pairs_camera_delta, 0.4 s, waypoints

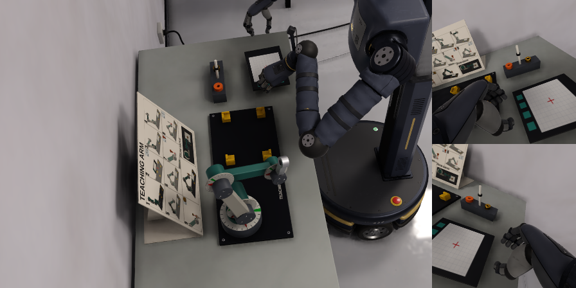R 169 -435 2153, 15 79 59, -99 11 10, 42, tips 15 18 124, 21 76 125, 4 75 125, -12 76 122, -27 78 109. L 204 -230 2006, 7 29 95, 96 -27 2, 42, tips 15 -18 124, 21 -75 125, 4 -76 125, -12 -76 122, -27 -78 109. Base. Camera 1625, -12 -57 -81

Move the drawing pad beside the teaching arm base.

R: position x=+9 y=+46 z=+47 rotation rx=+0.0 ry=+0.1 rz=-0.1 grip=-1 thumb thumb_x=+0 thumb_y=+0 thumb_z=+0 middle middle_x=+0 middle_y=+0 middle_z=-1 ring ring_x=+0 ring_y=+0 ring_z=+0 little little_x=+0 little_y=+0 little_z=+0 | L: position x=+6 y=+32 z=+56 rotation rx=-0.1 ry=+0.1 rz=+0.0 grip=+1 thumb thumb_x=+0 thumb_y=+0 thumb_z=+0 index index_x=+0 index_y=+0 index_z=+0 middle middle_x=+0 middle_y=+0 middle_z=-1 ring ring_x=+0 ring_y=+0 ring_z=+0 little little_x=+0 little_y=+0 little_z=+0 | base forward=+0 left=+0 turn_left=+0.0
